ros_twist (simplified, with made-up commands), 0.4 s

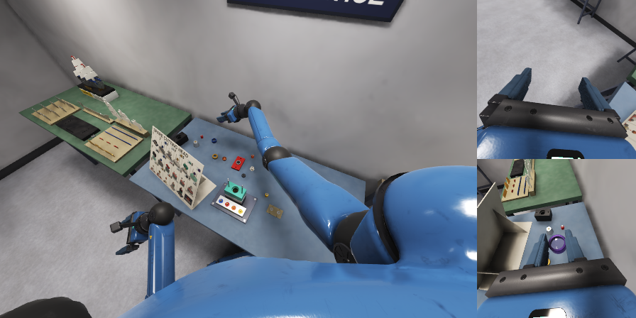R 833 -98 1064, 56 63 -54, 74 -67 0, 34. L 320 365 1001, 0 82 -57, 100 0 0, 94. Base. Camera 102 -18 1647, 58 -14 -80, -24 -97 0

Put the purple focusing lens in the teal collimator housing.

right_twist: {linear: {x: -0.096, y: -0.050, z: 0.034}, angular: {x: 0.00, y: 0.00, z: 0.00}}
right_gripper: {position: 0.000}
left_twist: {linear: {x: 0.000, y: 0.000, z: 0.000}, angular: {x: 0.00, y: 0.00, z: 0.00}}
left_gripper: {position: 0.094}
cmd_vel: {linear: {x: 0.000, y: 0.000}, angular: {z: 0.000}}
